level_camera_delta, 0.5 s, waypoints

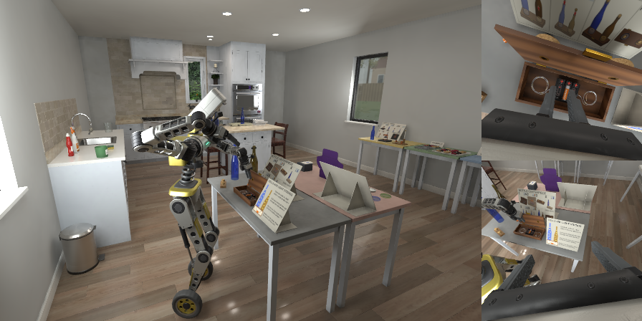R -60 244 1200, 58 61 54, 75 -14 -65, 110. L 64 621 1802, 26 96 13, 47 0 -88, 23. Base. Camera 777, 0 26 96, 100 0 0

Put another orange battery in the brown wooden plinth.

R500500500 L523448619497472500507 B500500500
